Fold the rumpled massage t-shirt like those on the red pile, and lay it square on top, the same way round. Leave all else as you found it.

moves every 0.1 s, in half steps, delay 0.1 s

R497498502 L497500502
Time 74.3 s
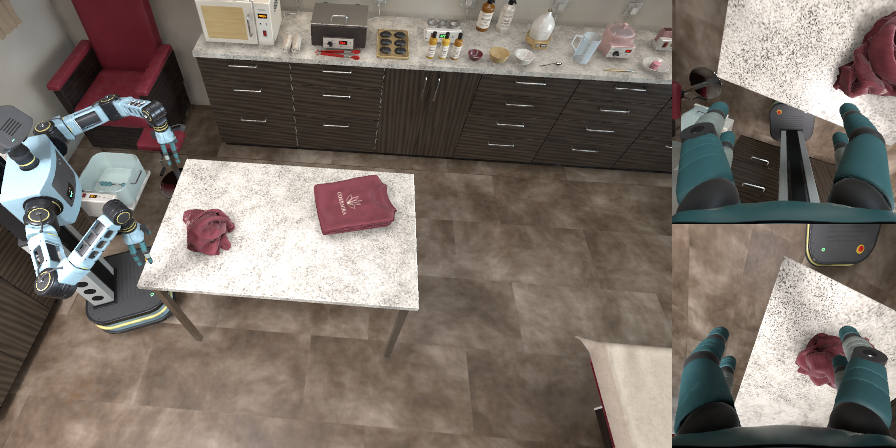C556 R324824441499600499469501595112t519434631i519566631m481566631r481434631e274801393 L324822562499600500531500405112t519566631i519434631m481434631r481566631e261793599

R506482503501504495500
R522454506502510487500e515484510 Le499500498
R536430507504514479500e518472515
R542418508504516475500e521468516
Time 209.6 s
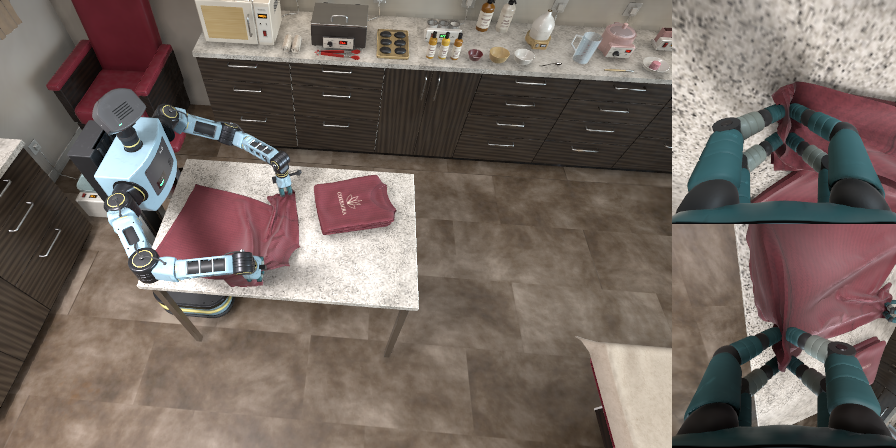C556 R428842427502593536503464593001t519491629i519508629m481508629r481493629e349789404 L443881553499600500535500406001t519511629i519494627m481492628r481509628e377827596

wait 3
R501508502485500502500 L498500504
R505520501471500503500 L497500506
R508528502460500502500 L497500506500498500500
R508530502455500503500 L498500508
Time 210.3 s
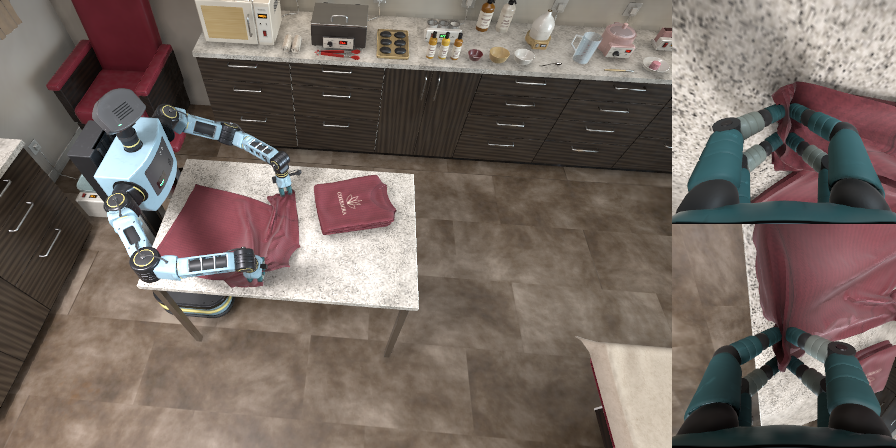C556 R429845426501597524503476597001t519491629i519508629m481508629r481493629e351788405 L443881553499600500535500406001t519511629i519494627m481492628r481509628e377827596

R508528502454500504500
R508530502454500504500 L497500506500498500500
R510530506455500503500 L497500511
R512532509455500503500 L496502516500498500500
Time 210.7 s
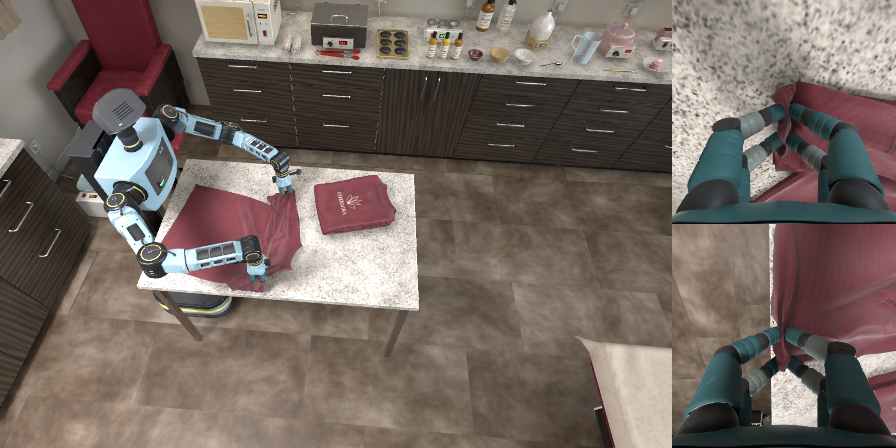C556 R430850426499600499503501600001t519491629i519508629m481508629r481493629e356787409 L443882554499600500536500407001t519511628i519494627m481492628r481509628e377827597

R512536516464500502500e541498539 L496500525500498500500
R514542524471498503500 L497500534500496500500
R516548532479498500500 L497498543498494501500
R518552538482498501500 L496498549
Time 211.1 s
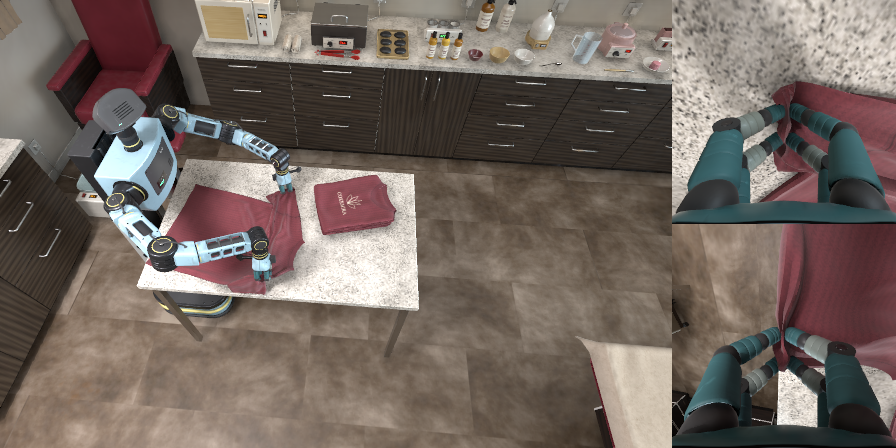C556 R433856428497598482503518598001t519491629i519508629m481508629r481493629e361787414 L443882558499600500537500407001t519511628i519494627m481492628r481509628e376827599

R518552543482498501500 L495498551500496500500
R519552545482496501500 L495498551500496500500
R519550545484496500500 L494500550500494500500t500483492
R518550543484498500500 L494498550e489502520
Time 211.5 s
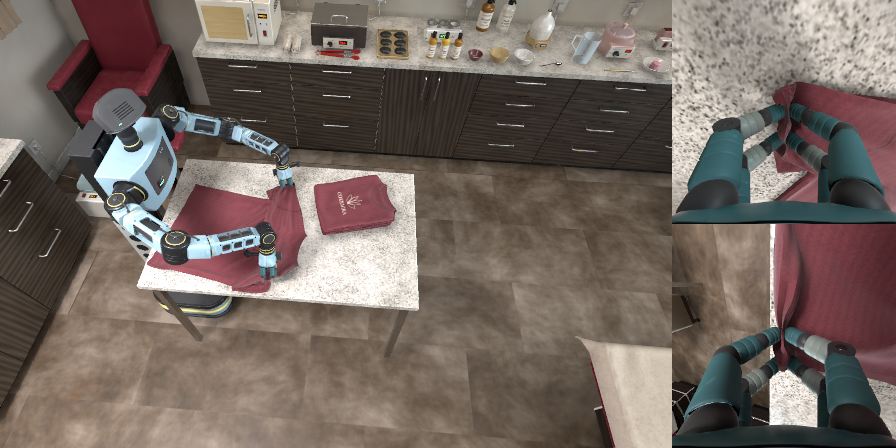C556 R436865434496596472501528596001t519491629i519508629m481508629r481493629e368790422 L442882567499600499540500408001t519511629i519494627m481492628r481509628e374827604

R518548543484498500500 L496498549501496502500
R517546541485498502500 L496500549501496502500
R517540541496496500500 L495502547500496500500
R517534541506494499500 L495502547502496499500
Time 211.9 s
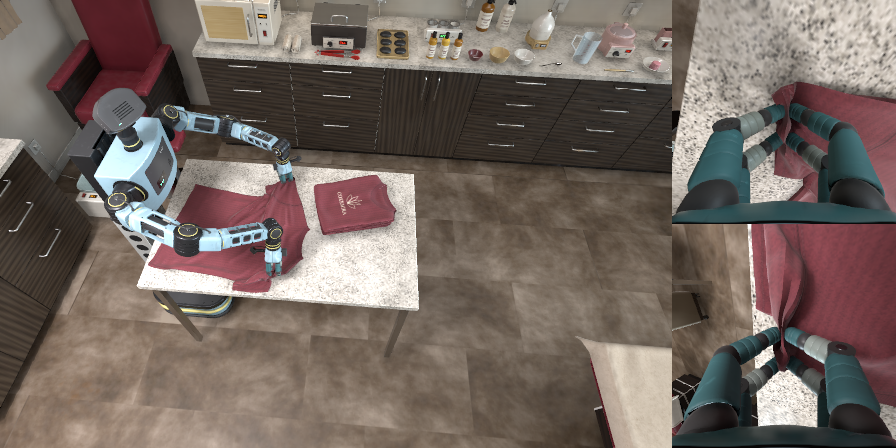C556 R440873441495593464500536593001t519491629i519508628m481508629r481493629e373795432 L442882575498600499542500409001t519511629i519494627m481492628r481509628e372827608

R514528540515494498500 L494500545
R511524540518494499500 L495500542
R510522541521494500500 L495500542500498500500
R510520538520494498500 L495500540
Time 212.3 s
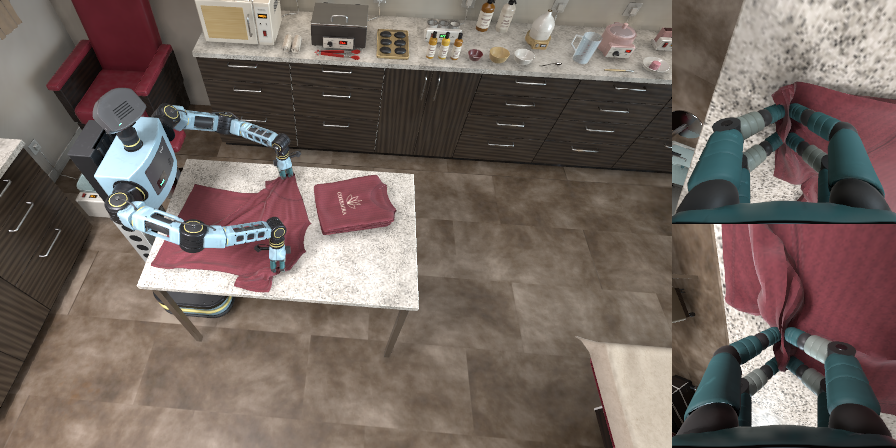C556 R443879449496596472496528596001t519491629i519508628m481508629r481493629e376800439 L441882583499600500544500410001t519511629i519494627m481492628r481509628e369826614

R507512528513496499500 L495498528
hold
hold
R497500499502500499500
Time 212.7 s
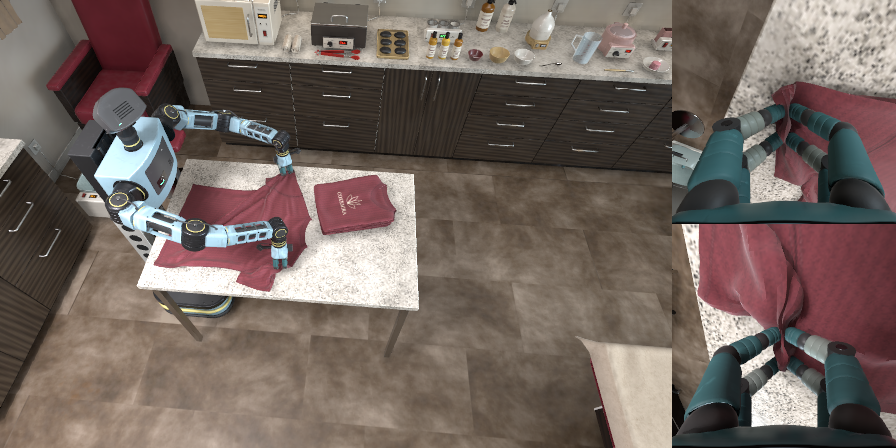C556 R444880453497597477495522597001t519491629i519508628m481508629r481493629e376802441 L441882587499600500544500410001t519511629i519494627m481492628r481509628e368826615

hold
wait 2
R497496499i500475485r500526484
Rt500510495i500484491m500482490r500517490
R497494499t500495500i500503500m500502499r500497499
